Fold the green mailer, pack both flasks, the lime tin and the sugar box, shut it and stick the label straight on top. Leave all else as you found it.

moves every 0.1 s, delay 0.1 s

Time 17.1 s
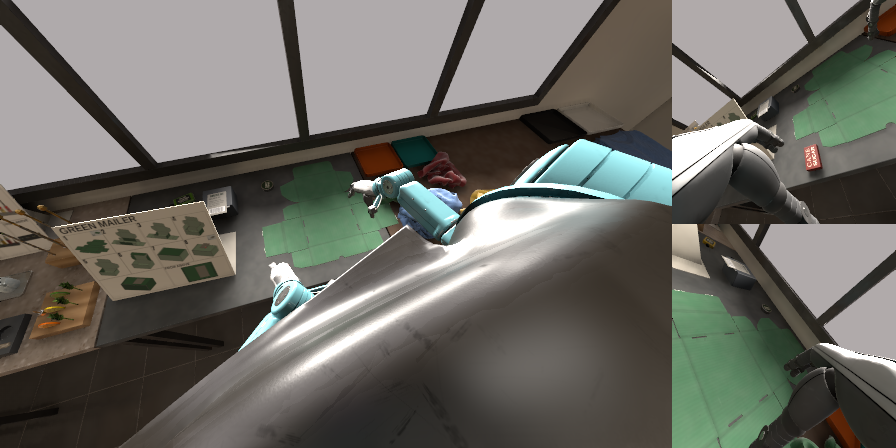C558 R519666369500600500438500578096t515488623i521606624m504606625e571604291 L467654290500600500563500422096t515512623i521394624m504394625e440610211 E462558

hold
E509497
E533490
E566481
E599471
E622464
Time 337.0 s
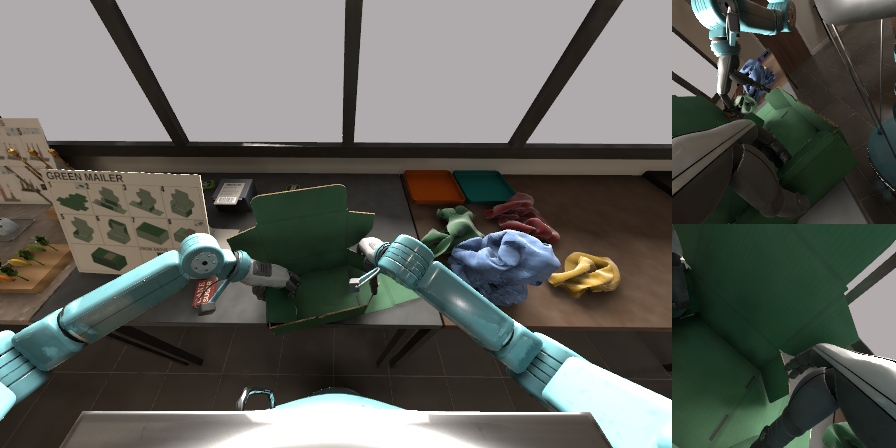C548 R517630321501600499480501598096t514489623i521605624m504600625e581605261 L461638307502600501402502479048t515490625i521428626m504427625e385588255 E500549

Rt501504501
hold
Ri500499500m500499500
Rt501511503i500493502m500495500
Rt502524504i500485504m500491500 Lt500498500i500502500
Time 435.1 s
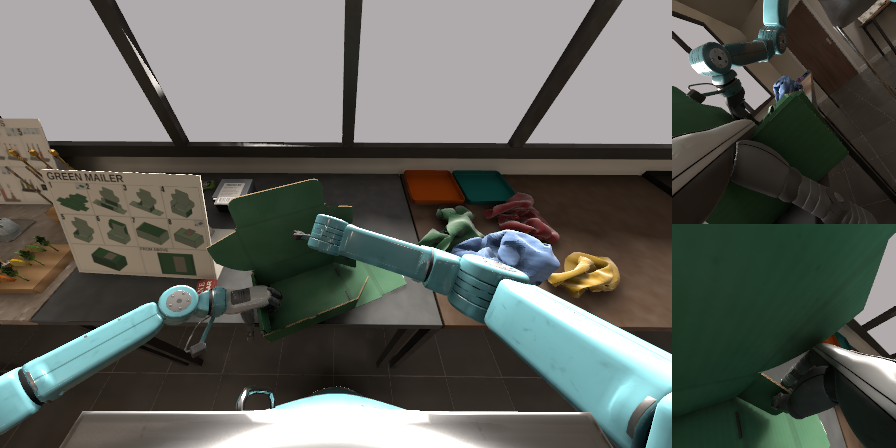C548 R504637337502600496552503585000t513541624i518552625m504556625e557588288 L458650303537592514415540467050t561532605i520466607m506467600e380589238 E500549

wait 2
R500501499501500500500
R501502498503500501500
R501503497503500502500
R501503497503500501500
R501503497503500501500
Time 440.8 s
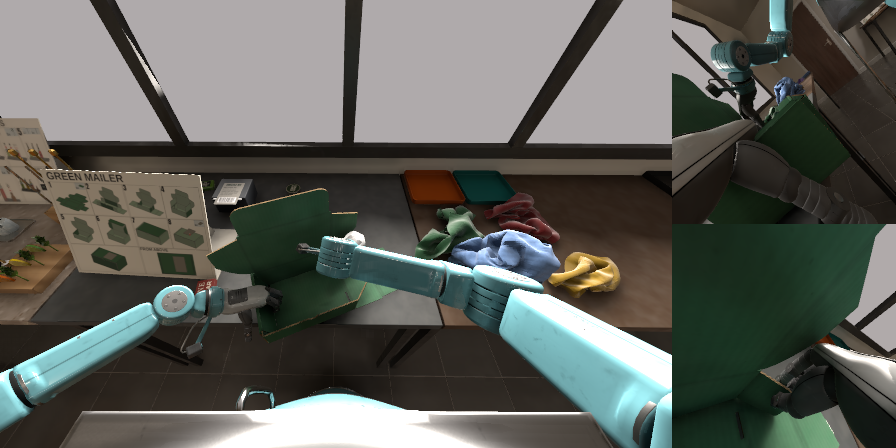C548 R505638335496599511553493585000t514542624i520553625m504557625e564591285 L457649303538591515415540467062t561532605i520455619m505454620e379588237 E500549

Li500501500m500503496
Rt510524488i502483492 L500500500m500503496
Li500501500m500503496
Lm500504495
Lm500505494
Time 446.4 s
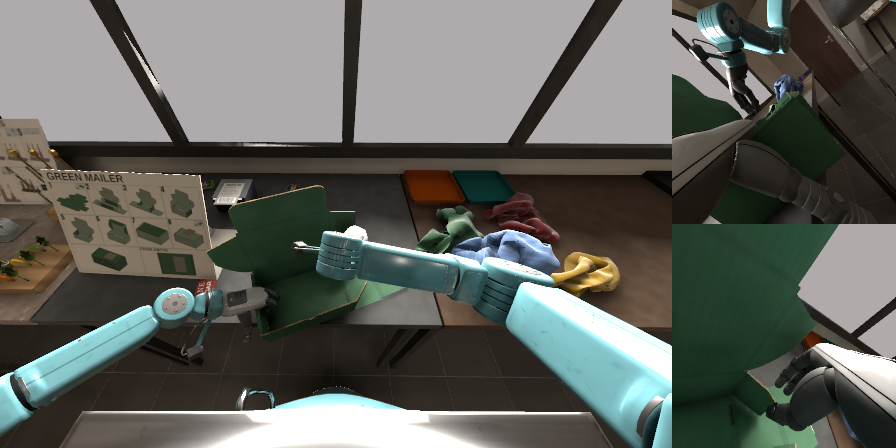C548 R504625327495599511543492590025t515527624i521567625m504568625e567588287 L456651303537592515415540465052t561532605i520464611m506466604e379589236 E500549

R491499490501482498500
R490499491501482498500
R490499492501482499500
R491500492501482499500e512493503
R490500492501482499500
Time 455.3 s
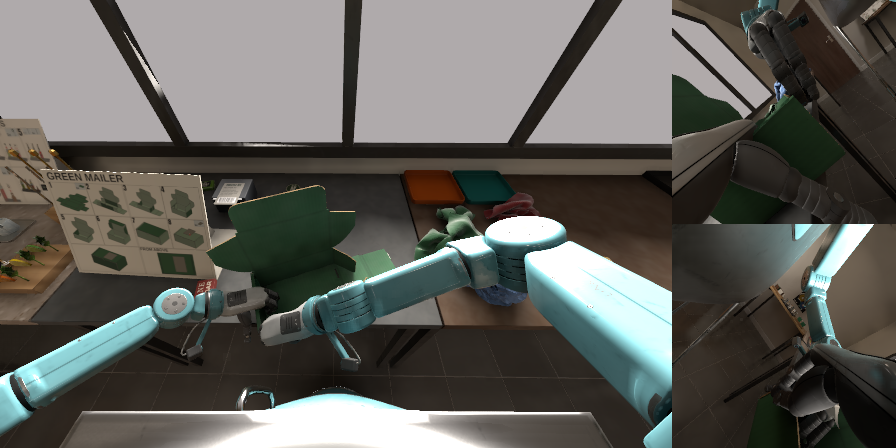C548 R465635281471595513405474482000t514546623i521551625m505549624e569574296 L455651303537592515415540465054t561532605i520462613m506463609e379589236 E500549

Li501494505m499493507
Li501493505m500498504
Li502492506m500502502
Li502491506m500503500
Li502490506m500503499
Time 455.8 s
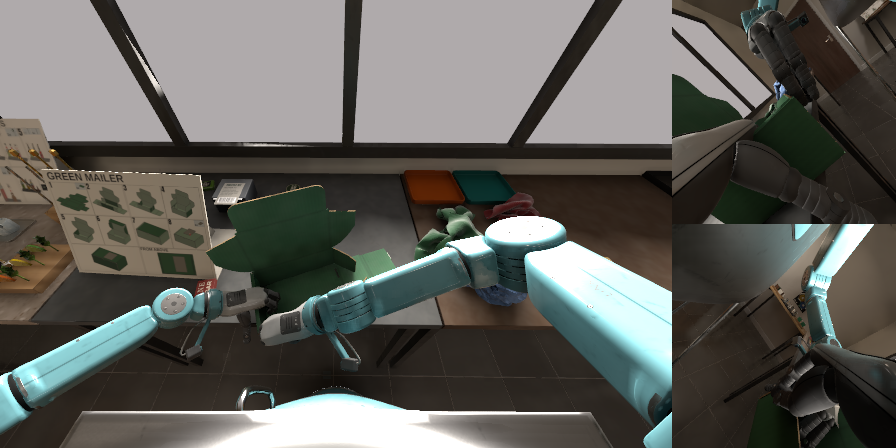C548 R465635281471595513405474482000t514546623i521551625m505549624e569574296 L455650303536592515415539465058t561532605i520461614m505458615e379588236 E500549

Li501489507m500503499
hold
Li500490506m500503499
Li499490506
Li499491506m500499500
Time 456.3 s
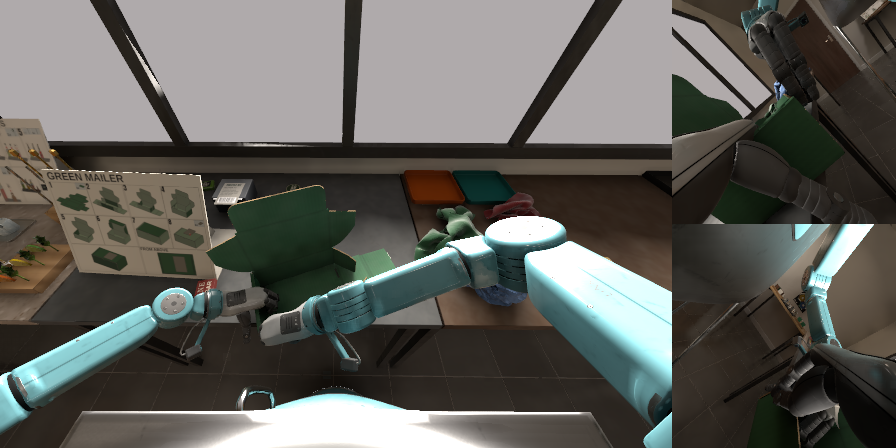C548 R465635281471595513405474482000t514546623i521551625m505549624e569574296 L455650302536592515415539465057t561532605i520459615m505462614e379588236 E500549

hold
Li500500501m500497501
R500500500 L500508499i500499502
R502500498 L500506499i500500502
R502500496 L500503499
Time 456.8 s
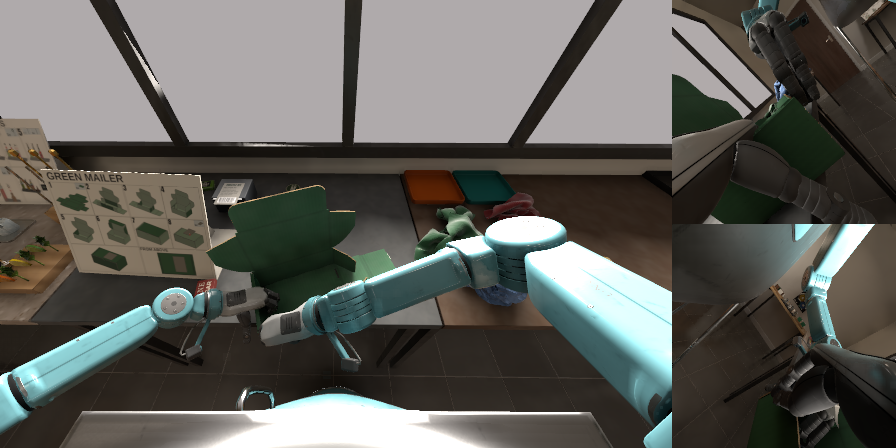C548 R465635281471595513405474482000t514546623i521551625m505549624e569574296 L455650302536592515415539465057t561532605i520460615m505459615e378588236 E500549

R502499495 L500501499i501498503
R502499496 L500499499i501497503
R502500496 L501497499i501496503
R503500496499499500500 L501496500i501496501
R503500495 L501496501i500500499
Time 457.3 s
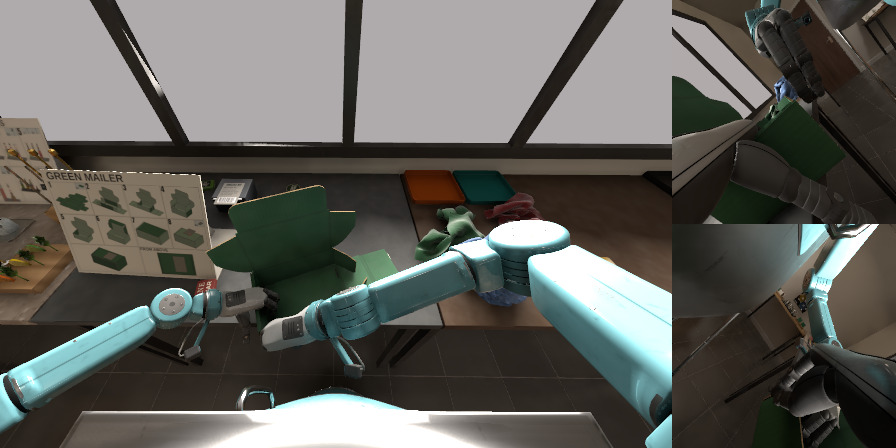C548 R467635279471595513405474482000t514546623i521551625m505549624e571575295 L456649302537592515415540465059t561532605i521457618m505459615e378588235 E500549

L501497501i499502497m500499499
hold
hold
Lm500499500
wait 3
R501500499
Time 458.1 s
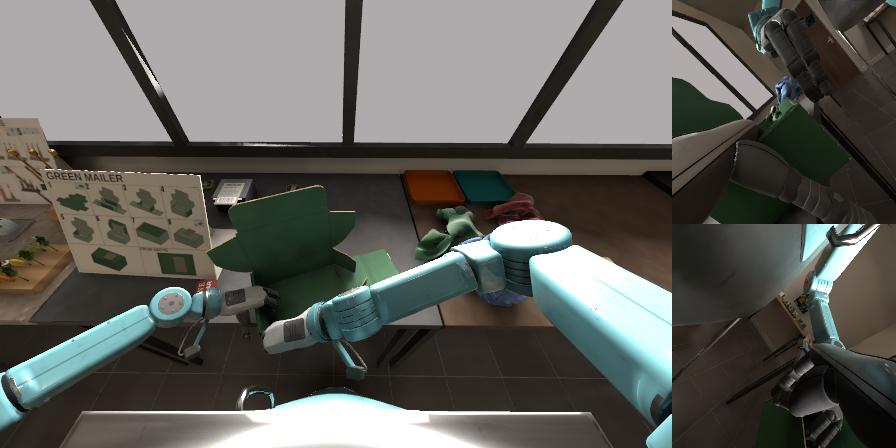C548 R467635278471595512405474481000t514546623i521551625m505549624e571575295 L456648302537592515415540465059t561532605i520458616m505457614e378587236 E500549

hold
hold
hold
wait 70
R507488501498505498500t504522489i498483492m500495497e506493502 L500502500
R514476504496510496500t502498501i500505501m499513503 L500504500
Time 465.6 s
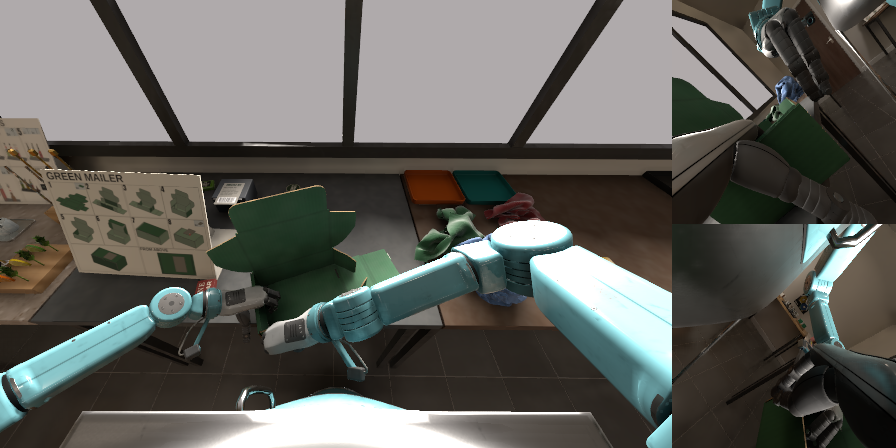C548 R468634277472595512405474482000t514546623i521551625m505549624e571575295 L456648302537592515415540465059t561532605i520458616m505457614e378587236 E500549

R518477508495514496500t501464504i501535503m499536503 L500506500
R519485513495515497500t500456503i500548500m499547501 L500506500
R519491517496516497500t500452500i500537500m500536499 L500506500
R520494521497516497500i499523496 L500506500e501502501
R520495522497517497500m500509498 L500508499i500500501
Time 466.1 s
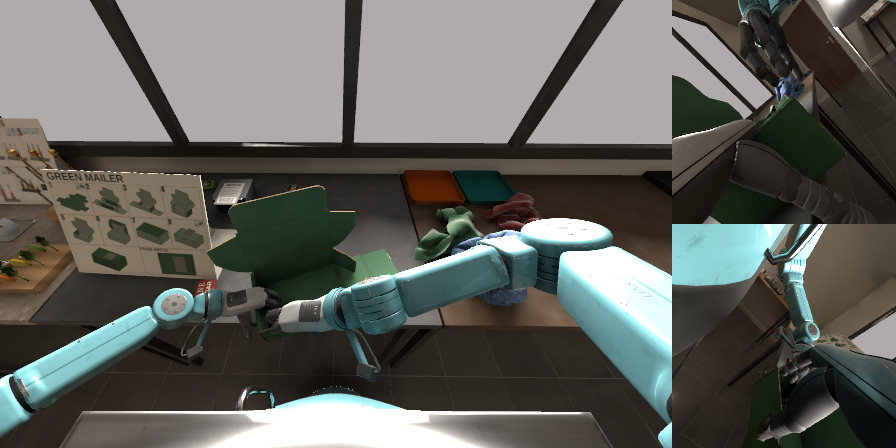C548 R478625284481598510403480510078t515501626i522595627m504595627e580572294 L456650302538591515415541465059t561532605i520459615m505457614e379589235 E500549

R520495523497517497500 L499510499
R520495523498517497500 Li500500502
R520496523498517497500
R521496523498517497500e513495496
R521497521497516497500 Li501499502
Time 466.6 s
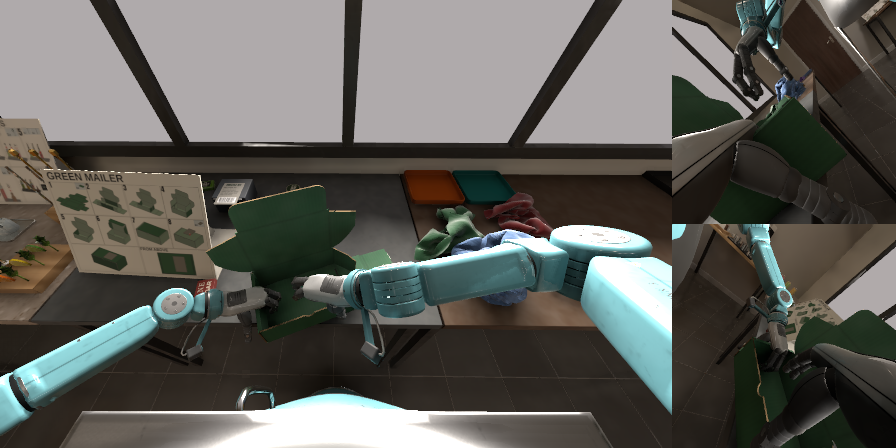C548 R490623297490599510411486543093t515493625i521601625m504601625e590571290 L456650303538591515416541465058t561532605i520459616m505457614e379589236 E500549

R520498521497516498500 Li501498503
R519500521497517498500
R518500523497517498500 Li500497502
R517501524497517498500 Li500496502
R518502524498517499500
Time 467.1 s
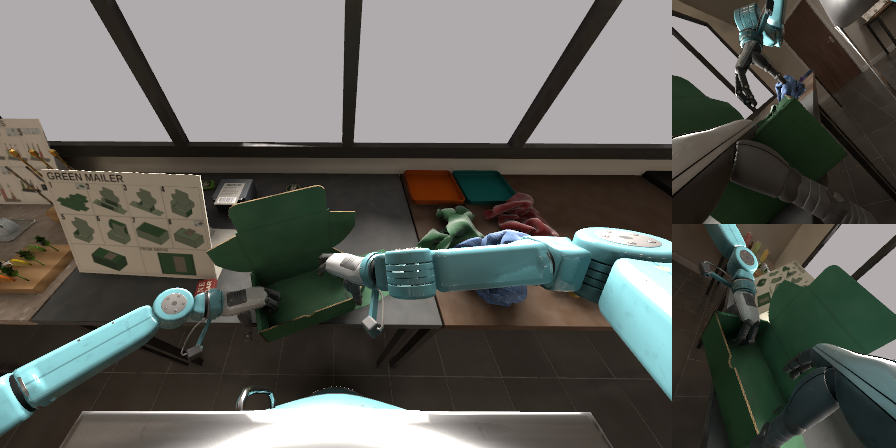C548 R501622308496600506427492568093t515493624i521601625m504601625e594571288 L456650303538591515416541465059t561532605i520459616m505457614e379589236 E500549

R519503523498517499500 Li500498502
R518504524497517499500e503498500
R517504524497517499500
R517502524497517498500
R517503522497516498500
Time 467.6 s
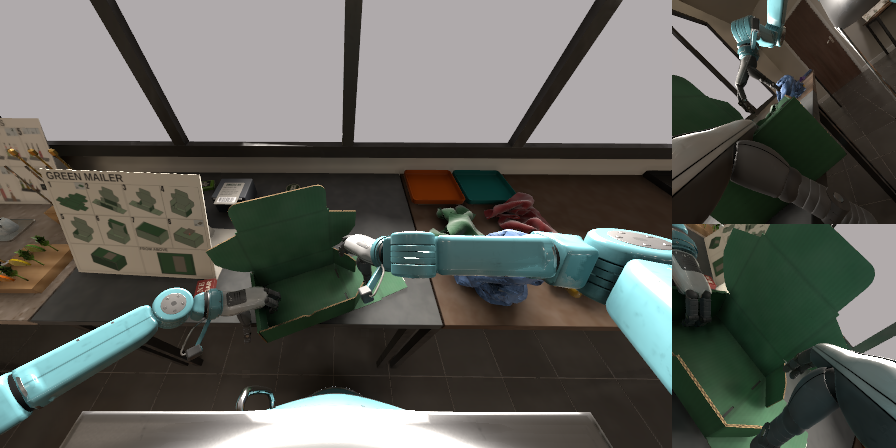C548 R511623320499600502452498588093t515493624i521601625m504601625e596570287 L456650303538591515415541465059t561532605i520459616m505457614e379588236 E500549

R515511518498512499500 Li500499501
R512520513499508500500
R506527507
R500529503
R498520501
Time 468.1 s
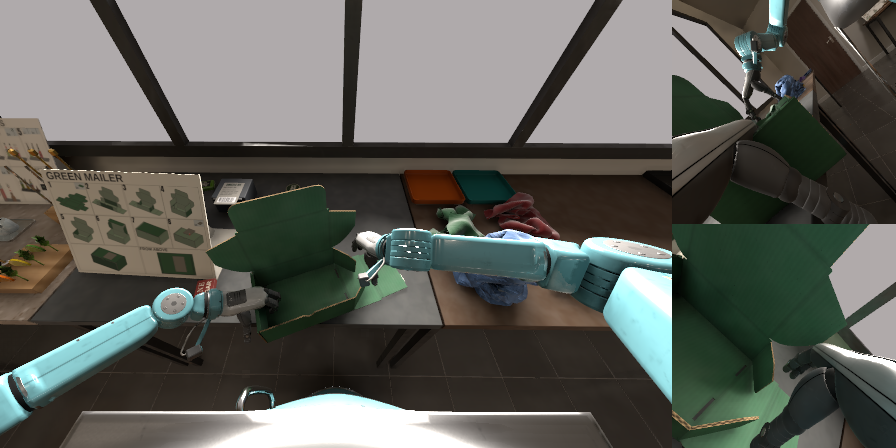C548 R516632326500600500464500593093t515493624i521601625m504601625e596573286 L456650303537591515415540465059t561532605i520459615m505457614e379588236 E500549

Re498500500
hold
hold
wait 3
R499500502
hold
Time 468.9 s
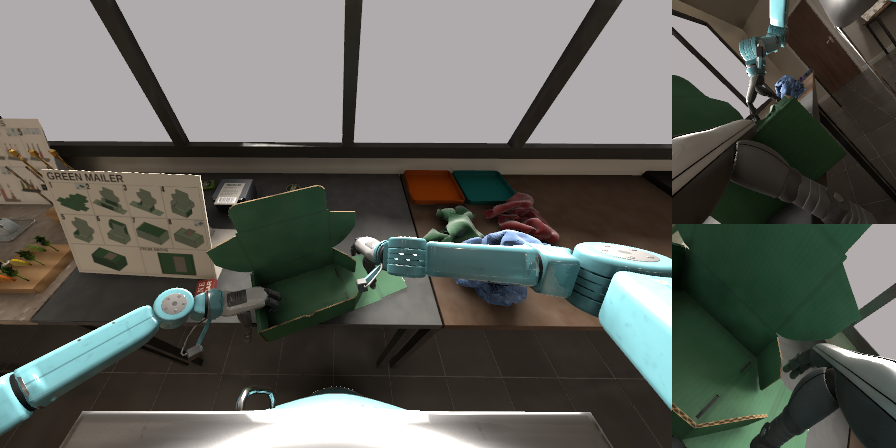C548 R515636326500600500464500593093t515493624i521601625m504601625e595575285 L456650303537591515415540465059t561532605i520458615m505457614e379589236 E500549

hold
hold
R494501498t500505500i500493500m500494500
R488501496t500510500i500488500m500489500
R485501496t500505500i500497500m500499500
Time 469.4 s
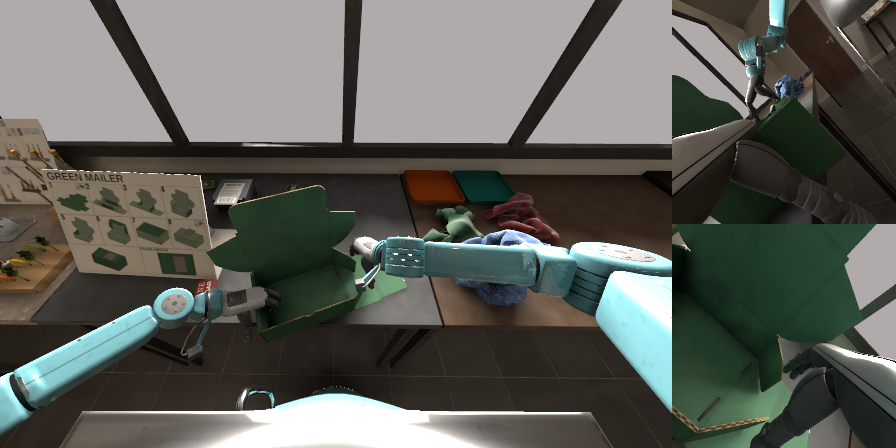C548 R514636325500600500464500593087t515495625i521597625m504598625e594575286 L456650303537591515415540465059t561532605i520459615m505457614e379589236 E500549

R484501497t500508501i500495501m500497500
R485502496t501520500i499487501m500493500
R484501495t502533498i499476500m500486500
R485501495t502530496i500479498m500488499
R485501495t502520495i500487498m500491499
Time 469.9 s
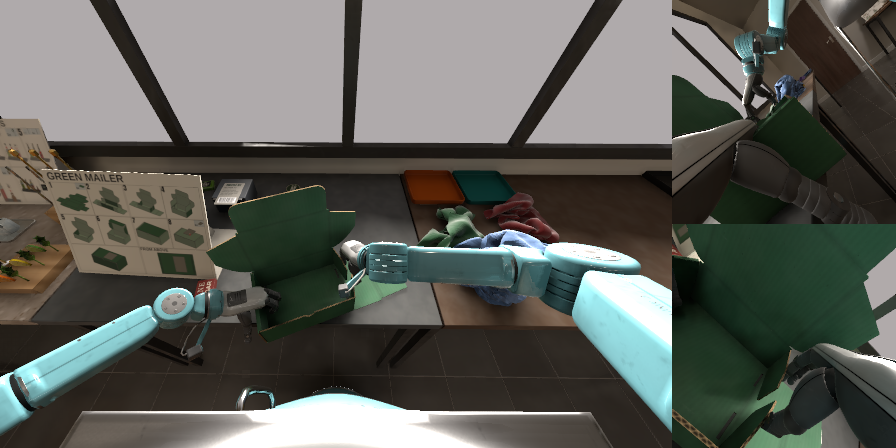C548 R506636323500600500464500593044t515522625i520577626m504586625e588578287 L456650303537591515415540465059t561532605i520459615m505457614e379589236 E500549

R485501495t500501499i500501500m500498500
R485501495t500487502i500509501m500503501
R484502495t499482503i501512501m500505501
R485502495500501499500t500483502i501510500m500505500e486502505
R491501497t500487501i501507500m500504500
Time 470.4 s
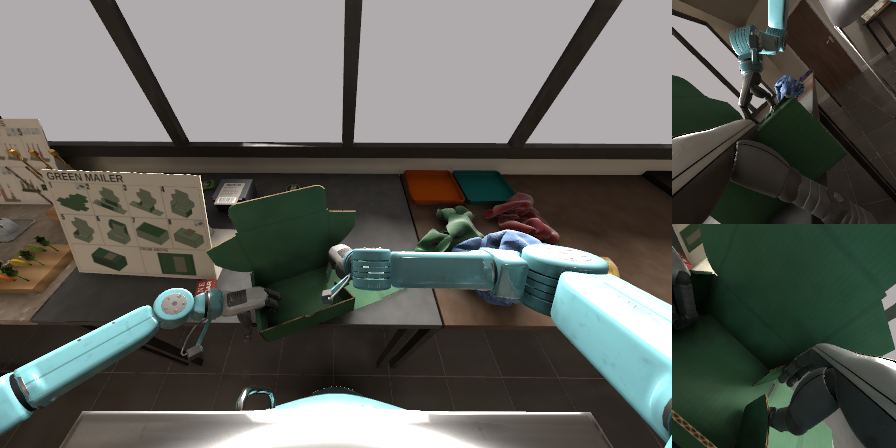C548 R498637320500600500465500594049t515519624i520581626m504585625e580581289 L456650303537591515415540465059t561532605i520459615m505457614e379589236 E500549

R496500499500500500500t501490500i501505500m500503500
Rt501492500i500504500m500502500
Rt501494500i500504500m500502500
hold
R498501500t501495500i500504500m500503500
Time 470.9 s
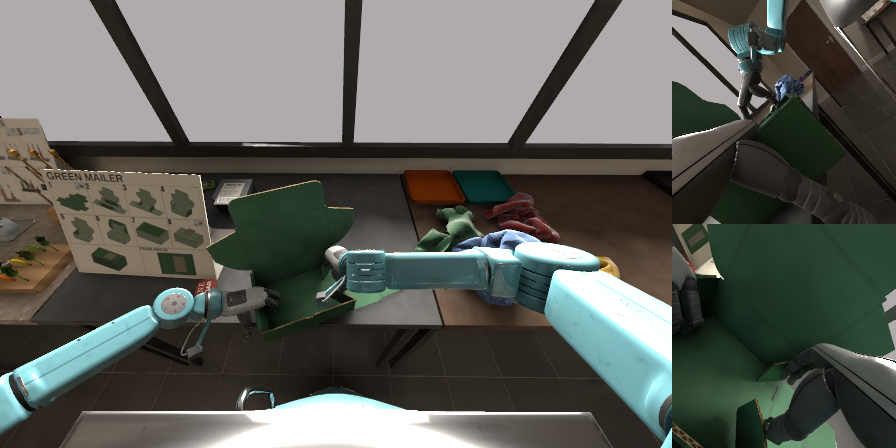C548 R497637319500600500465500594064t515508625i521586626m504589625e579581290 L456650303537591515415540465059t561532605i520458615m505457614e379589236 E500549

R494501499t500489500i500510500m500508500
R491501497t501483499i500513500m500515500
R489500496t501484498i501514499m500515500
R490499496t502486498i501510499
R490500497t502489497i501509497
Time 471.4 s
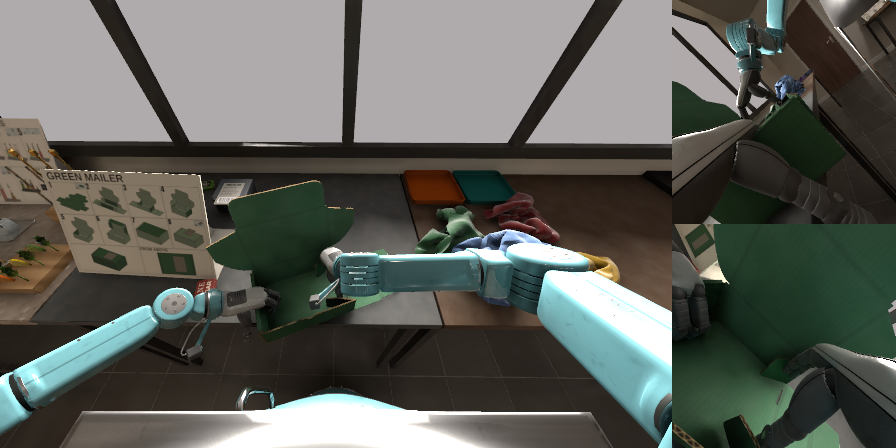C548 R493637318500600500465500594096t514491624i521602625m504604626e575582290 L456650303537591515415540465059t561532605i520459615m505457614e379589236 E500549

R490500498t502492497i500505498m501503499
R491500498i500503499m501503500
R493500499t503497499i500500501
Rt500499500
R498501500
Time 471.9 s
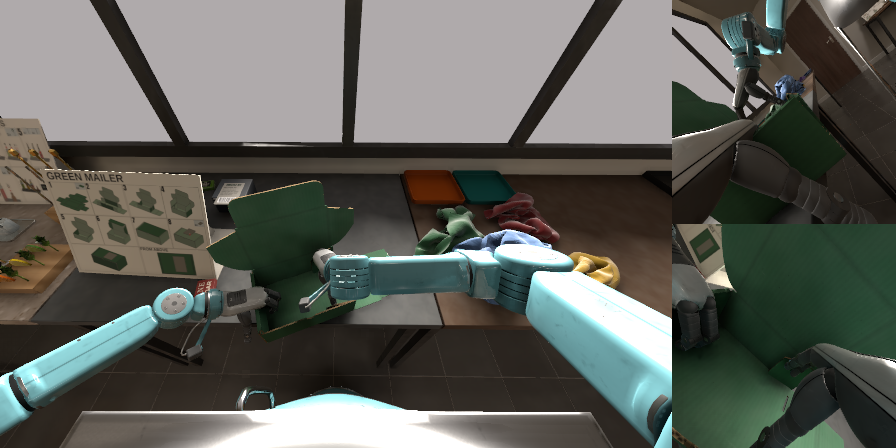C548 R490637316500600500465500594096t516485622i521607624m504607626e572583290 L456650303537591515415540465059t561532605i520459615m505457614e379589236 E500549

Rt501500500m501501499
hold
Rt501501500
Rt501501500
R500500501t501501500m500501500
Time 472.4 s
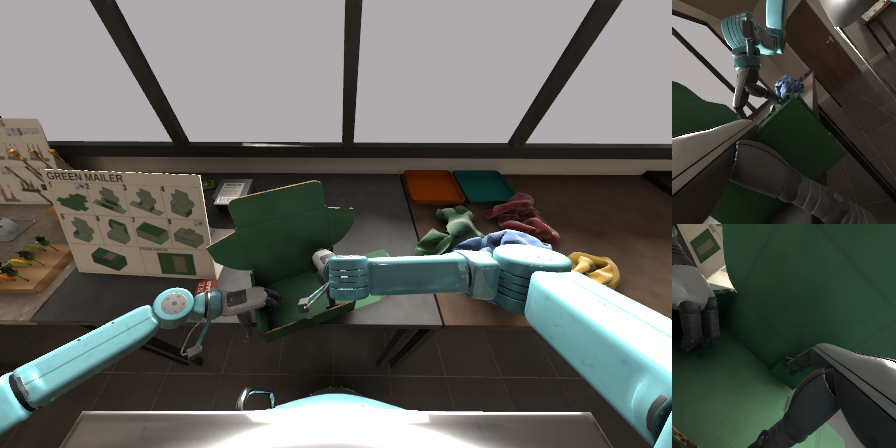C548 R489637316500600500465500594096t517486622i521604625m505607625e572583290 L456650303537591515415540465059t561532605i520458615m505457614e379589236 E500549

Rt502501500
hold
Rt501501500
Rt501501500
Rt501501500m499500500
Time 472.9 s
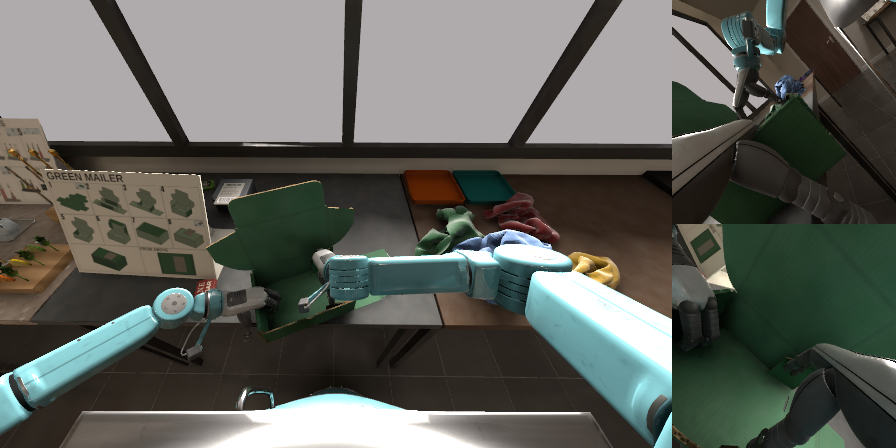C548 R490637316500600500465500593096t518489623i521604625m505607625e572583290 L456650303537591515415540465059t561532605i520458615m505457614e379589236 E500549

Rt500501500
Rt500501500
hold
hold
Rt502501500
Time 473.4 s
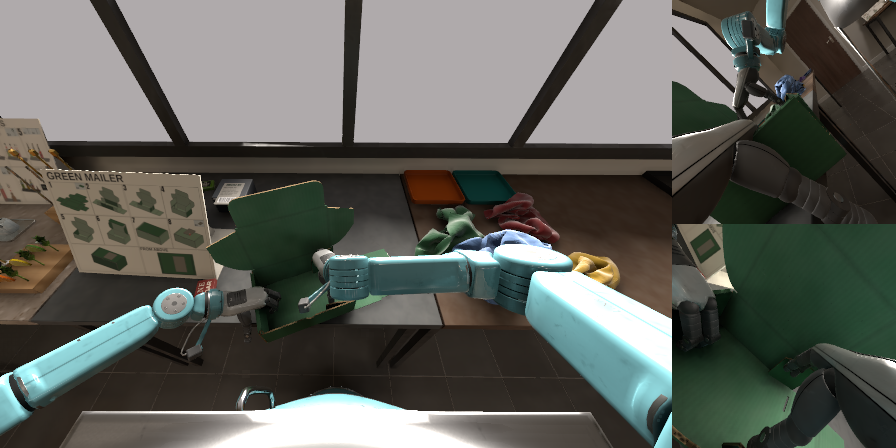C548 R490636316500600500465500593096t518491623i521604625m504606625e572583290 L456650303537591515415540465059t561532605i520458615m505457614e379589236 E500549

Rt499501500
Rt501501500
Rt498501500m500501500
Rt501500500
Rt499499500
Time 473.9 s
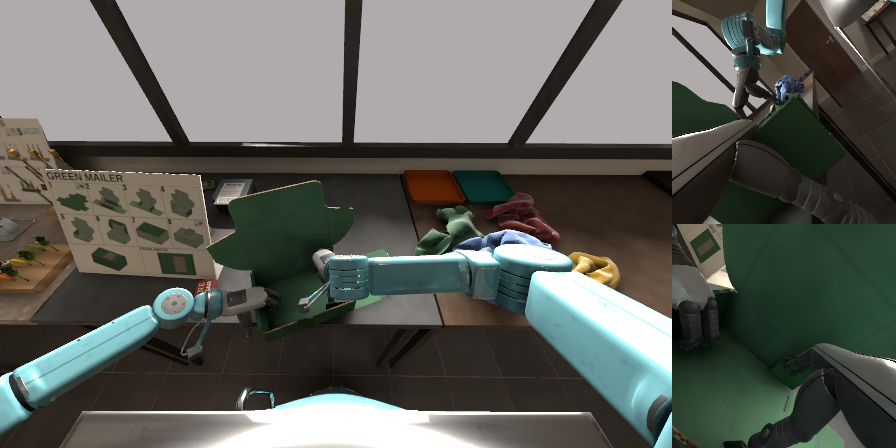C548 R490637316500600500465500594096t518493623i521604625m504606625e572583290 L456650303537591515415540465059t561532605i520458615m505457614e379589236 E500549

Rt497499499
Rt501499499
hold
Rt502499500m501500499
hold
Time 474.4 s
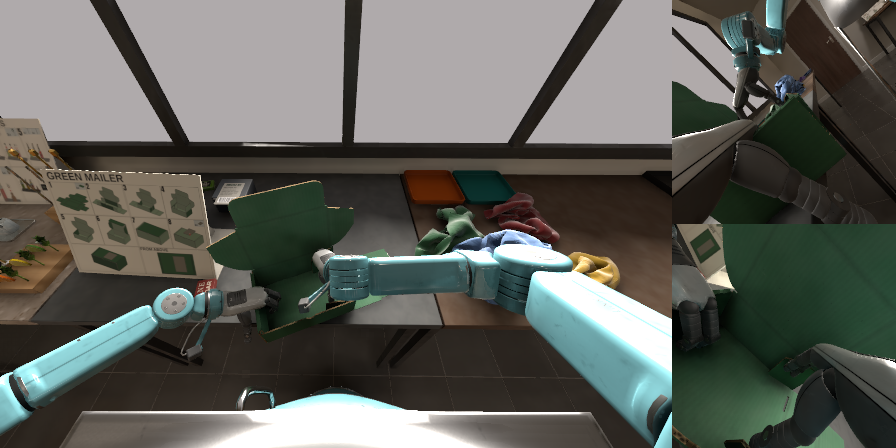C548 R490637316500600500465500594096t518493622i521604625m504606625e572583290 L456650303537591515415540465059t561532605i520459615m505457614e379589236 E500549

Rt499499500
Rt497500500
Rt501499500m500502500
Rt501499500
R499501502
R498501505
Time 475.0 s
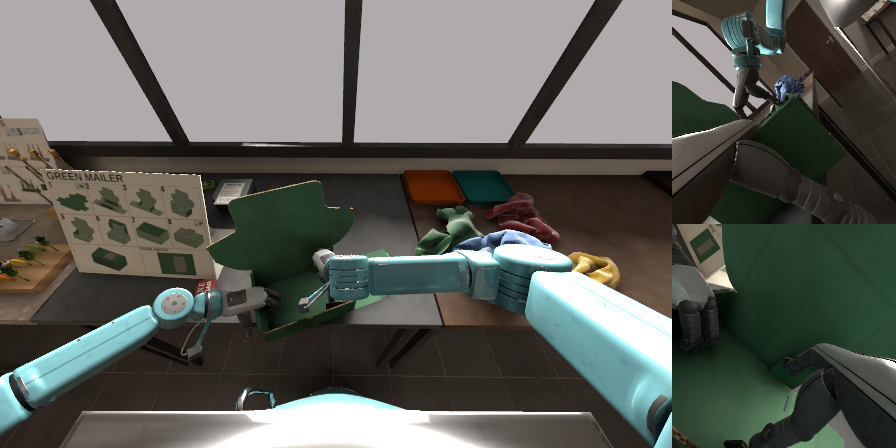C548 R490637316500600500465500594096t518493623i521604625m504606625e572583290 L456650303537591515415540465059t561532605i520459615m505457614e379589236 E500549

R498501506t499500500m500501500
R499501505t497500499
R500501503t502500500
R502500500t502499500
R502500497t499499500
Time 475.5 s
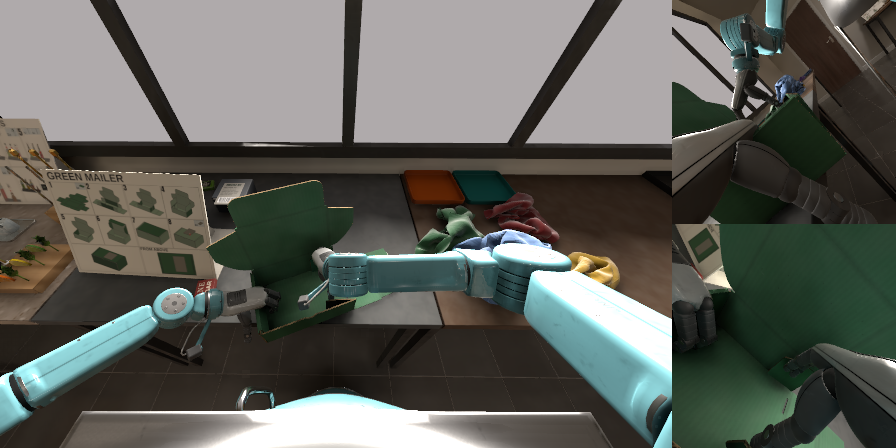C548 R489637318500600500464500593096t517493623i521604625m505605626e571583291 L456650303537591515415540465059t561532605i520458615m505457614e379589236 E500549

R501501495t501499500m499503500
R501501495
R502501495
R502500496t500499500
R501500498t496499499
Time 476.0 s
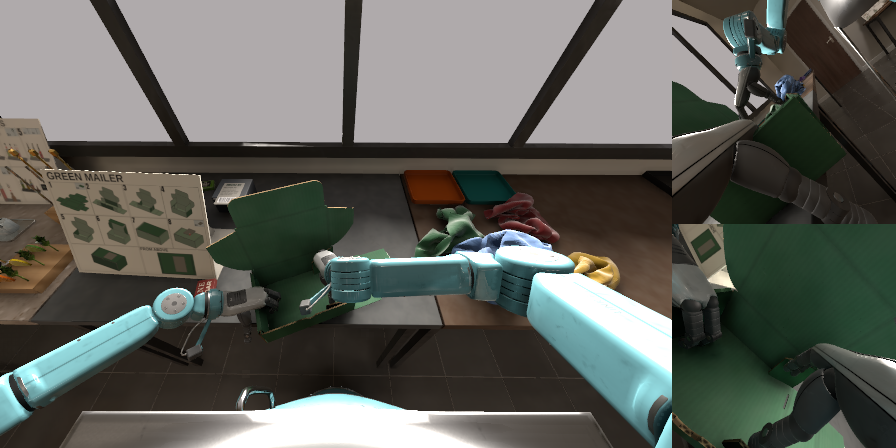C548 R490637315500600500465500594096t519493623i521604625m504608625e573583290 L456650303537591515415540465059t561532605i520458615m505457614e379589236 E500549

Rt500499499m500500499
R499501500500499500500t500499499m501499499
Rt500499500m501499500
Rt497499500m501499500
Rt501499500
